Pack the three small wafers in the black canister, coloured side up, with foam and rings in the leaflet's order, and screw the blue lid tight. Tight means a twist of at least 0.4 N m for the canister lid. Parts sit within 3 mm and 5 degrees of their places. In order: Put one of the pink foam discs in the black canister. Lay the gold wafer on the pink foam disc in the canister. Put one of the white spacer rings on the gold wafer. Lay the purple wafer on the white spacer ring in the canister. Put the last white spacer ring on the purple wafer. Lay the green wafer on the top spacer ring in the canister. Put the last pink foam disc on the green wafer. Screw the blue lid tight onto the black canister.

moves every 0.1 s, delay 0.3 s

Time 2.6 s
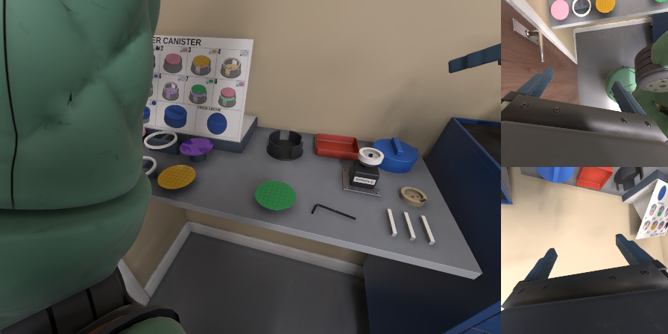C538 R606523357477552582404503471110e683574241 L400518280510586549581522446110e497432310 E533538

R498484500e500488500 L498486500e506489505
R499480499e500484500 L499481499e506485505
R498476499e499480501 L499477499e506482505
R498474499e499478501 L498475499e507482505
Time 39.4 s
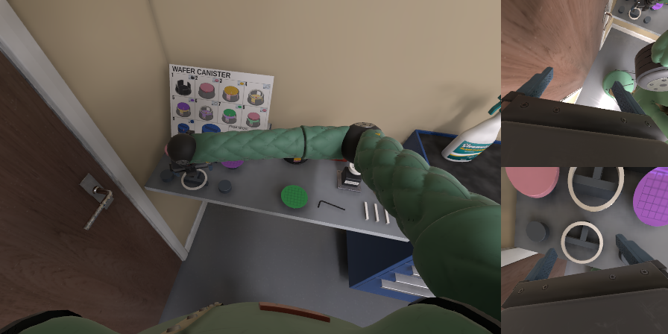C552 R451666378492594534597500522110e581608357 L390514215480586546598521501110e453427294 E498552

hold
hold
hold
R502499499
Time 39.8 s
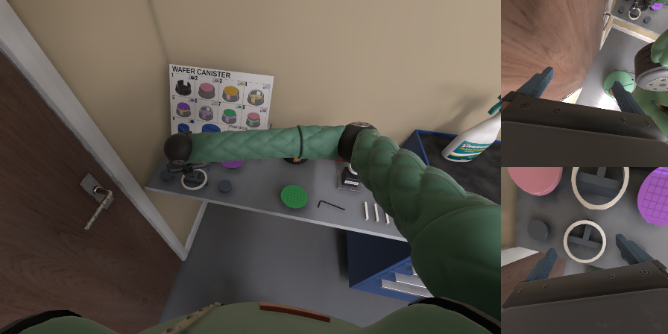C552 R451666378492594534597500522110e580608357 L390513215480586546598522501110e452428294 E498552

hold
hold
hold
hold
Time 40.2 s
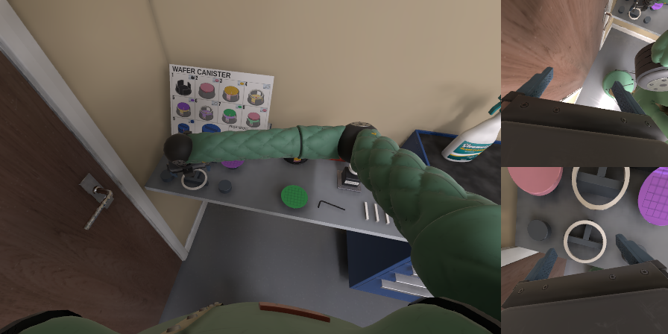C552 R451666378493594534597500522110e581608357 L390514215480586546598521501110e453428294 E498552

R500502499497500499500
R499506499493500498500
R499511500489500498500
R499514500487500497500e491510496
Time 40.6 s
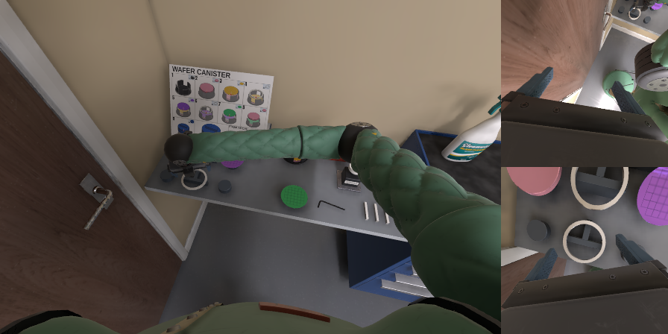C552 R451666378493594532597500522110e580608357 L390513215480586546598522501110e452428294 E498552

R499516499487500497500
R499515499488500497500
R500514500491500498500
R500513499495500499500
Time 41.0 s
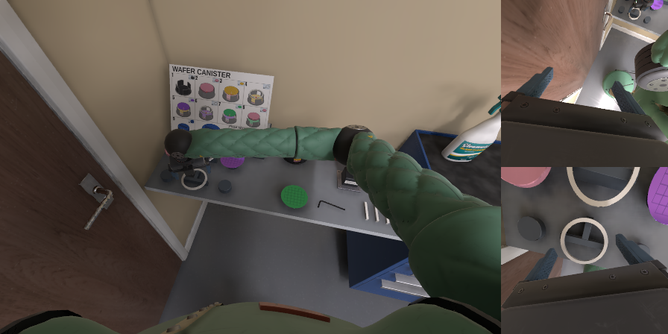C552 R450672378497599516597500522110e577611356 L390513215480586546598522501110e453428294 E498552

R501508498
hold
hold
R500499499500500500486
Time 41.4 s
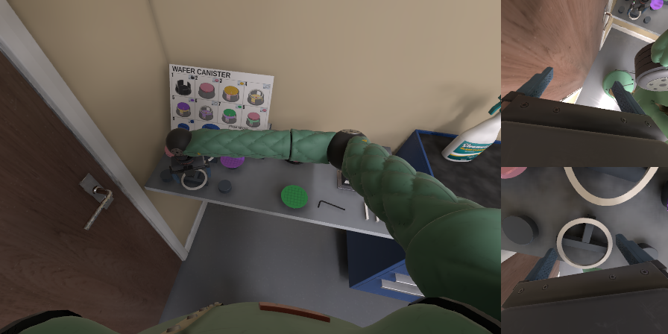C552 R450678378499600507597500522110e575613355 L390513215480586546598522501110e453427294 E498552

hold
hold
R501498500
hold
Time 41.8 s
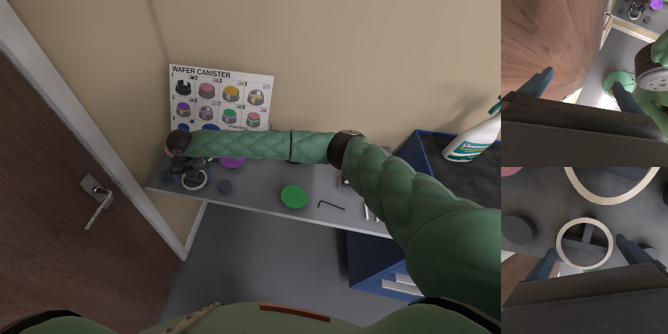C552 R450678378499600507597500522100e574614355 L390513215480586546598522501110e453428294 E498552

hold
hold
hold
hold
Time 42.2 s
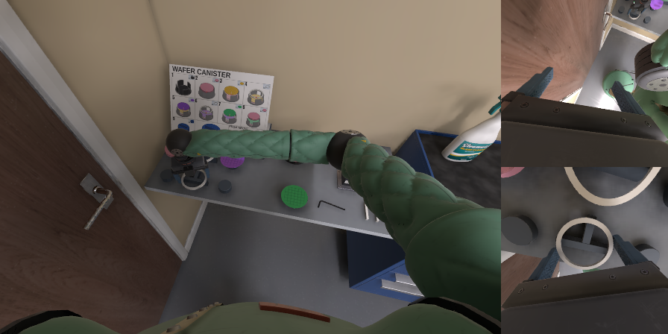C552 R450678378499600507597500522100e574613355 L390513215480586546598522501110e453427294 E498552

R502498498
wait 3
R501487499503500501500
R501474499506500502500
R503461499511500503500
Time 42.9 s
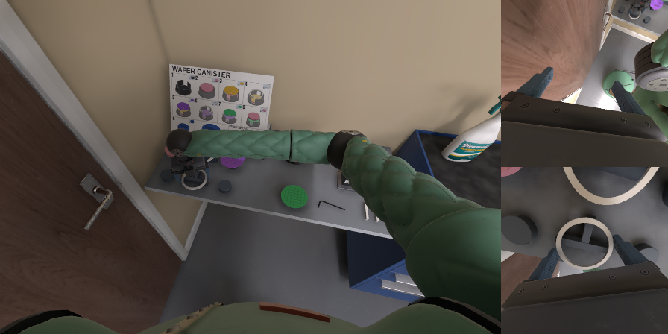C552 R450678378499600507597500522100e575613355 L390513215480586546598522501110e453427294 E498552

R507457499515500504500e516484506
R520460500516501507500e532489501
R534469501515502509500
R547481504513502511500
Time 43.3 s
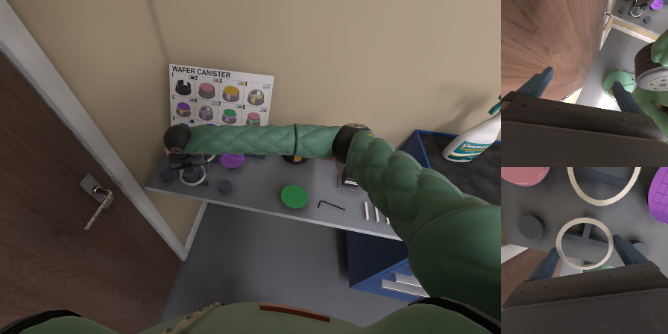C552 R451665378495598521597500522100e579608357 L390513215480586546598522501110e453427294 E498552

R553488505512501511500
R555494506509502510500
R556495508508502508500e565501474
R555495510507503505500
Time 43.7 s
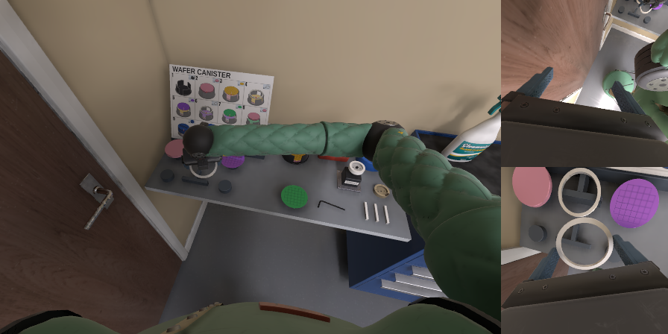C552 R468656379482590540597510521100e603605353 L390513215480586546598522501110e453428294 E498552

R554496511506503503500
R555497515504504501500
R554499517503504498500
R553499519502504497500
